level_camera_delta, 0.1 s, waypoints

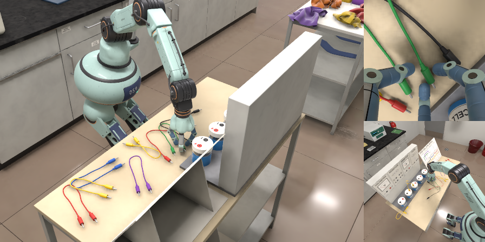R 21 967 1101, 0 100 -1, 83 0 -56, 30, tips 0 -24 145, 19 11 146, -19 11 146. Base. Camera 984, 1 61 79, 100 -2 0

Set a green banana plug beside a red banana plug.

R499500501500500500503t500499501i502502501m498501501 B499500500
